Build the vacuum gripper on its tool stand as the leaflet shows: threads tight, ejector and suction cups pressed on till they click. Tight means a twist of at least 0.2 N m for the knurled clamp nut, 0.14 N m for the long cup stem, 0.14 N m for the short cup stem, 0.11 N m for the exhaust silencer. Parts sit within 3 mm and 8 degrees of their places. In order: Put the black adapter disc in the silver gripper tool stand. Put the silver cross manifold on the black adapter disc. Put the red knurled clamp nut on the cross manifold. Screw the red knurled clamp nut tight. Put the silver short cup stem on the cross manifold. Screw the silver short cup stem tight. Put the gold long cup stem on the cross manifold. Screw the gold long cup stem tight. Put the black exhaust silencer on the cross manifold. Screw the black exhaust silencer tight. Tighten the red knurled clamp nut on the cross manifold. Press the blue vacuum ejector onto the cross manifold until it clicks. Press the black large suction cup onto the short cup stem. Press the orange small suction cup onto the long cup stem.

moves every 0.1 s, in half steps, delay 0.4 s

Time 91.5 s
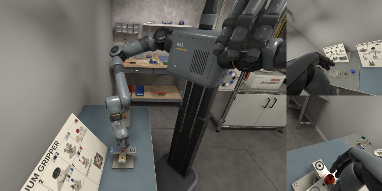C531 R479647370499600499544500410026t513525623i525567625m506566625r487542557e461556468 L545511313500600500574501567096t517513622i529394623m506393625r482393621e640508320

R465520624501436497500r500500502
R463522622502438499500i500501500
R466522611503442501500
R471520598503450501500
R477520575502462499500e502496506
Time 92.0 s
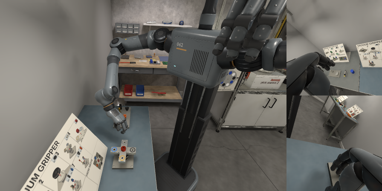C531 R470650400499600499583500445039t516519623i526574625m506575625r487540566e461548480 L545511314500600500574501567096t517513622i529394623m506393625r482393621e640508320

R485522546502476499500
R494518520503488501500
R501512509
hold
R500500500500500500500
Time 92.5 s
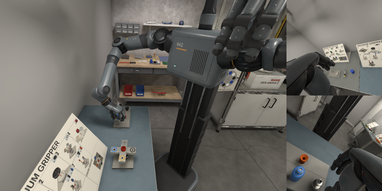C531 R462655427500600499599500490040t517519623i526575625m506575625r487540567e463548485 L545511314500600499574501567096t517513622i529394623m506393625r482393621e640508319

hold
hold
R497512499499500496500t500501500i500499500
R496526501501500490500t500505499i500497499m500497499r500500499
R498538501t500502500i500497500m500498500r500499500
R500542500t500503500i500498500r500500499
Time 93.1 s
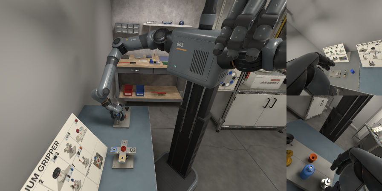C531 R461657430500600500600500495040t517519623i526575625m506575625r487540567e463549484 L545511313500600499574501567096t517513622i529394623m506393625r482393621e640508319

R500536500500500500500t500506500i500497500m500497500r500500498
R500526500t500503500i500496500m500496500r500501500
Rt500503500i500495500m500495500r500500501
Rt500502500i500495500m500495500
R501502502i500495500m500495500
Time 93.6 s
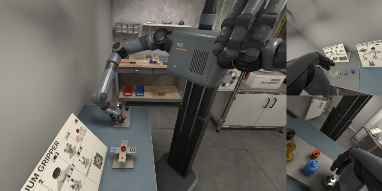C531 R460665430505600500600495495035t517522623i526572625m506573624r487540566e464556480 L545511313500600499574501567096t517513622i529394623m506393625r482393621e640508319

Rt500503500i500495500m500495500
Rt500503500i500495500m500495500
R502502499499500498500t500504500i500495500m500495500
Rt500501500i500499500m500495500
Rt500499500m500495500
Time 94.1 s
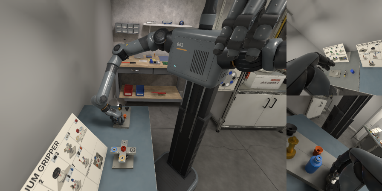C531 R460668430504600500600496495024t517526623i525566625m506566624r487540567e464558479 L545511314500600499574501567096t517513622i529394623m506393625r482393621e640508319

Rt500504499i500497499m500499499
Rt501510498i499494498m500498498r500500498
R500500500t501516496i499492497m500496497r500500497
R503484493500496500500t501516496i499492498m500494498
R508466483500492500500r500500497
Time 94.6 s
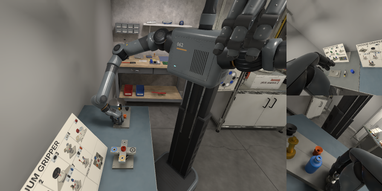C531 R460668430505600499600495495019t517526624i525563625m506560625r487540567e464558479 L545511314500600499574501567096t517513622i529394623m506393625r482393621e640508319

R517456453500478500500m500494498r500500497e487480477
R529458424500462500500e485494445
R535460400501454502500r500500497e488504427
R539462395501452502500e492510415
R538462394501450502500e497510404
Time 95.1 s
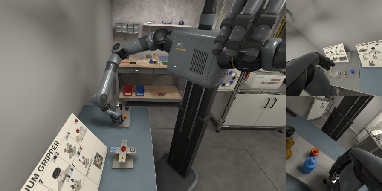C531 R461663427504600500600496500016t516528623i525562625m506560625r487540563e464556479 L545511314500600499574501567096t517513622i529394623m506393625r482393621e640508319

R537464396501450502500r500501498e504508397
R538468401501452502500e511508397
R535472408500456500500e518506397
R531482420502462499500t503514496r500501498
R525492436502470499500
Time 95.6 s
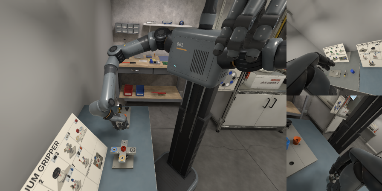C531 R471653401503600502590496542016t516528623i525562625m506560624r487540559e461557460 L545511313500600499574501567096t517513622i529394623m506393625r482393621e640507320

R517506460500480500500
R508514480498490501500
R501512494
hold
R500500500500500500500
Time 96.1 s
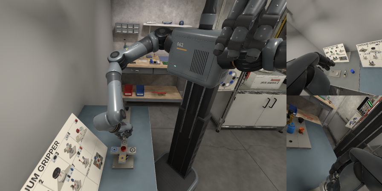C531 R480648379503600504570495571016t517528623i525562625m506560624r487542557e467559434 L545511313500600499574501567096t517513622i529394623m506393625r482393621e640508320

hold
hold
hold
R498502501501500502500
R497504499504500502500
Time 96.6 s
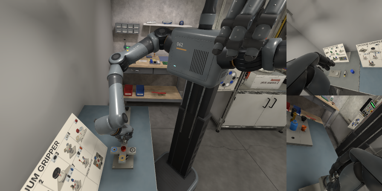C531 R480650378503600504568495573016t517528623i525562625m506560624r487542556e469560431 L545511314500600499574501567096t517513622i529394623m506393625r482393621e640508320

R497506499
R500508500
R500512500
R500510500
R501498502t501512497i499491497r500501500
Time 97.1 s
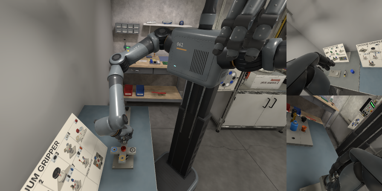C531 R480651378502600506568495573016t517528623i525562625m506560624r487542556e470561430 L545511314500600499574501567096t517513622i529394623m506393625r482393621e640508320

hold
R497500499
hold
hold
hold
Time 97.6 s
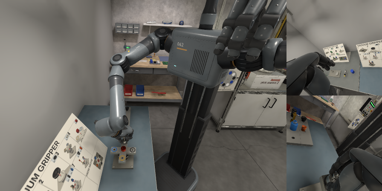C531 R480652378501600506568495573016t517528623i525562625m506560624r486542556e470561429 L545511314500600499574501567096t517513622i529394623m506393625r482393621e640508320

R497500499500532500500
R498502501500566500500
R498502501498592501500e475502567
R498502501498610501500
R498500501500618500500
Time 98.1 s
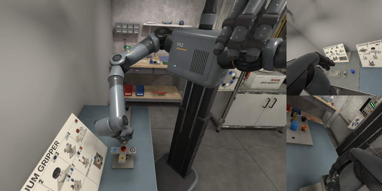C531 R480652378502600506570495571016t517528623i525562625m506560624r486543556e470561429 L545511314500600499574501567096t517513622i529394623m506393625r482393621e640508320

R498500501499620498500e478490613
R498500501499620498500
R498502501498616501500
R498500501497592499500
R498500501497568499500e496476545
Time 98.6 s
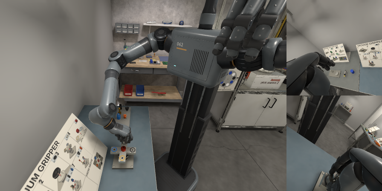C531 R480652378505600503599496486016t516528623i525562625m506560624r486543556e465562448 L545511314500600500574501567096t517513622i529394623m506393625r482393621e640507320

R498502501499558498500
R500500500499554498500e513510544
R503500498497556499500e540556565
R503500498497560499500
R504500499498564501500
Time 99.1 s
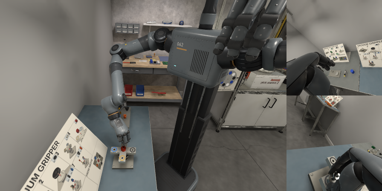C531 R479652378504600498554496416016t516528623i525562625m506560624r486543556e462557470 L545511314500600499574501567096t517513622i529394623m506393625r482393621e640508320

R503500498498566501500t503514497
R503500498498582501500
R503500498498602501500
R502500499498614501500
R502500499501620502500e658594449
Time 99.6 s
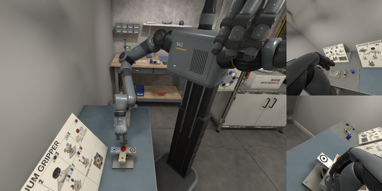C531 R479652378503600495503495400016t516528623i525561625m506560624r486543556e473571485 L545511314500600499574501567096t517513622i529394623m506393625r482393621e640508320

R501500497501620502500
R501500497501620502500e603546401
R502498496501606502500e550524405
R502496496501586502500e496510418
R501494497501554502500e481502450
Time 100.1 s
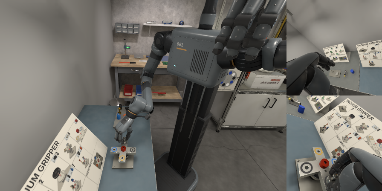C531 R479653378498600495419495442016t516528623i525561625m506560624r486543556e511599486 L545511314500600499574501567096t517513622i529394623m506393625r482393621e640508319

hold
R501496497500504500500
hold
R500500500t504514496
hold
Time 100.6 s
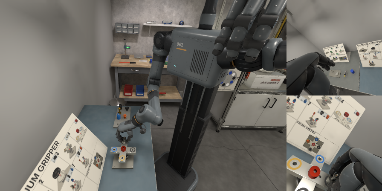C531 R479653379494600498401494513016t516528624i525561625m506560624r486543556e522605466 L545511313500600499574501567096t517513622i529394623m506393625r482393621e640508320

hold
hold
hold
hold
hold
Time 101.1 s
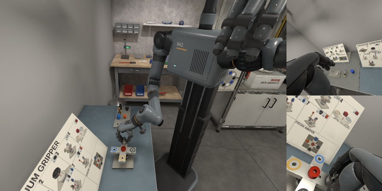C531 R479653379494600498401494514016t516528623i525561625m506560624r486543556e522605465 L545511314500600499574501567096t517513622i529394623m506393625r482393621e640508320

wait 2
R501498497t502508499i500495499m500497499
R499496496t500501500i500499500m500499500e484498498
Rt500499500i500501500m500501500e478496500
R501492497t500498500i500501500m500501500
R501482497503500493500t501499500i500502500m500502500e488498496
R499474498506494487500t501502500i500499500m500499500
R499480498503468491500t500499499i500504499m500503499r500500501
R498492501502438496500t500501500m500505500r500499505
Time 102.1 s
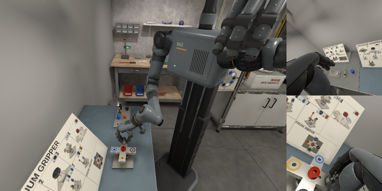C531 R479652379494600498401494514020t516526624i525562625m506561625r486543556e520604465 L545511314500600499574501567096t517513622i529394623m506393625r482393621e640507320

R499500503500410500500m500505500e437472582
R501502502500390500500r500499505
R502502503500382500500r500499505e403434586
R501500502499380498500r500499505
R500500500499380498500r500499504
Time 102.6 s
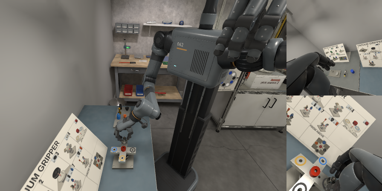C531 R479648378500600500402500482023t517526623i525566624m506565625r487542559e514603470 L545512313500600500574501567096t517513622i529394623m506393625r482393621e640507320

R502498499499384498500
R501498502498398497500
R497498502498414497500
R497498502499422498500
R497498502502426499500
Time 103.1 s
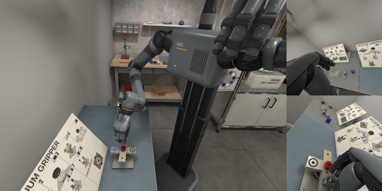C531 R480648378498600501471501404024t517526624i525567624m506567625r487541566e488585488 L545511314500600499574501567096t517513622i529394623m506393625r482393621e640507320

R495500503502428499500
R497500502502428499500
R500498500502418499500
R500496500501402497500
R500496500501390497500t500506500i500497501m500494500
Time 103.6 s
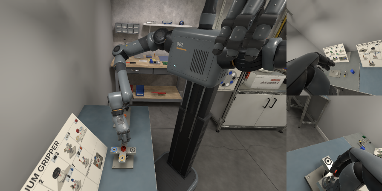C531 R480648378498600500547501412024t517526624i525567624m506567625r487540567e465559478 L545511314500600499574501567096t517513622i529394623m506393625r482393621e640507320

R501498497502386499500
R501500497502384499500i500496500m500494500
R499500498503380501500t500505500i499494500m500494500e519504394
R500498500503388501500t500500499i499494500m500494500
R500498500503408501500i499494500m500496500
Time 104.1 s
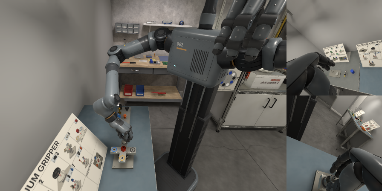C531 R479648378499600499598501479020t517529624i525565625m506564625r487540567e461557459 L545511314500600499574501567096t517513622i529394623m506393625r482393621e640507320

Rt500505499i500498499m500498499
R498500501501516502500t501512497i500496498m500498498r500500498
R498500501501568502500t501518496i500493497m500496497r500500497e486498540
R499500503500598500500t502517495m500495497
R501500502500610500500i499492497r500500497
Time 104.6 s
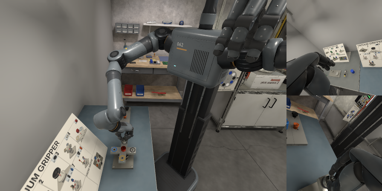C531 R480648378501600499574500567012t517530623i525560626m506557625r487540567e466559437 L545512313500600499574501567096t517513622i529394623m506393625r482393621e640507320

R502500503500616500500m500494497r500500497e483492598
R503500501500616500500
R503500501499614498500m500495498r500500497
R501500502497604499500e497478579
R503500501497590499500
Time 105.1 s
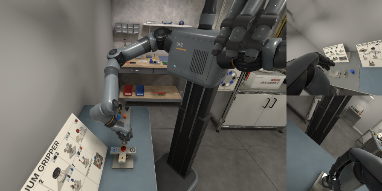C531 R479648378499600500600501500008t515534623i525561625m506557624r487540563e463559449 L545511313500600500574500567096t517513622i529394623m506393625r482393621e640508320

R503500498499578498500t504514496r500501497e516514561
R505500497499574498500e537554571
R505500497497576499500e560582576
R505500497496576501500
R505500497498582501500r500501499
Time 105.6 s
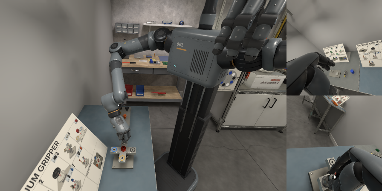C531 R479648378499600501559501419008t516534623i525561625m506557624r487541559e461554470 L545511314500600499574501567096t517513622i529394623m506393625r482393621e640508319

R504500495498598501500
R503500493498612501500
R501498494498616501500
R501498494499616503500t505516495m500497499e618590451
R498500494499618503500
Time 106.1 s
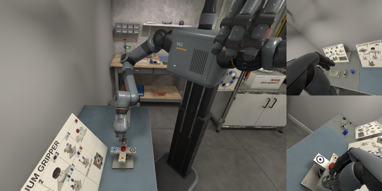C531 R479648378500600501490501401009t516533624i525560625m506556624r487542557e476573487 L545511314500600499574501567096t517513622i529394623m506393625r482393621e640507320

R498500494499610503500t503510497i500496498m500498499
R498498494501596502500t500502500i500499500m500499500e567536413
R498498494501570502500t499500500i500501500m500501500
R498498494501536502500t500499500i500502500m500502500
Rt501499499i500503500m500502499
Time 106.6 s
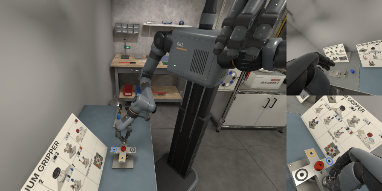C531 R479648379501600500408501461009t516532624i525559624m506556624r486542556e508599481 L545511314500600499574501567096t517513622i529394623m506393625r482393621e640508320

Rt501499499i500504500m500502499
Rt502495499i501506500m500508499r500499503
Ri500504500m500509500r500498506
Rt501498500m500507501r500498508
Rm500502501
